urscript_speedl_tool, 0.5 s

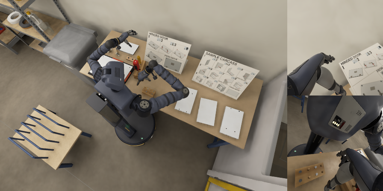R -128 1126 621, 0 100 1, -96 0 -29, 71, tips 15 -12 123, 15 106 124, 6 44 74, -10 40 66, -22 38 60. L -203 969 969, 62 74 26, -48 62 -62, 96, tips 15 12 123, 21 -106 124, 4 -106 125, -13 -107 122, -28 -104 102. Base. Camera 1282, -10 91 40, 99 11 0

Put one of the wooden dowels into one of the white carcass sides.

speedl(in_tool([0.002, 0.000, 0.067, 0.00, 0.00, 0.00]), a=5) # right
rq_move(114) # right
set_thumb([0.000, 0.025, 0.001]) # right
set_index([0.001, -0.032, 0.004]) # right
set_middle([0.000, 0.000, 0.000]) # right
set_ring([0.000, 0.000, 0.000]) # right
set_little([0.000, 0.000, 0.000]) # right
speedl(in_tool([0.000, 0.000, 0.000, 0.00, 0.00, 0.00]), a=5) # left
rq_move(0) # left
set_thumb([0.000, 0.000, 0.000]) # left
set_index([0.000, 0.000, 0.000]) # left
set_middle([0.000, 0.000, 0.000]) # left
set_ring([0.000, 0.000, 0.000]) # left
set_little([0.000, 0.000, 0.000]) # left
set_base([0.000, 0.000, 0.000])
